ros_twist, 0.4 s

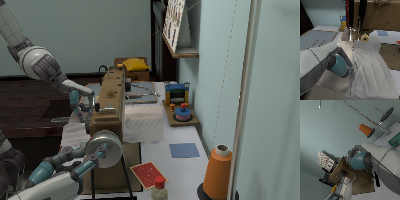R 548 -463 182, -2 100 6, 100 2 -1, 0, tips 44 96 117, 36 142 147, 7 50 81. L 461 6 19, 18 -46 -87, -87 -49 9, 0, tips 23 -46 153, 25 -67 154, 9 -54 91. Base. Camera 750 -985 547, -3 91 -41, 100 2 -2

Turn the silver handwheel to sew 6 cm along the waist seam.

right_twist: {linear: {x: -0.060, y: -0.005, z: -0.024}, angular: {x: 0.00, y: 0.00, z: 0.00}}
right_gripper: {position: 0.001}
right_thumb: {thumb_x: 0.000, thumb_y: 0.000, thumb_z: 0.000}
right_index: {index_x: 0.005, index_y: -0.011, index_z: 0.002}
right_middle: {middle_x: 0.000, middle_y: 0.000, middle_z: 0.000}
left_twist: {linear: {x: 0.000, y: 0.000, z: 0.000}, angular: {x: 0.00, y: 0.00, z: 0.00}}
left_gripper: {position: 0.000}
left_thumb: {thumb_x: 0.000, thumb_y: 0.000, thumb_z: 0.000}
left_index: {index_x: 0.000, index_y: 0.000, index_z: 0.000}
left_middle: {middle_x: 0.000, middle_y: 0.000, middle_z: 0.000}
cmd_vel: {linear: {x: 0.000, y: 0.000}, angular: {z: 0.000}}
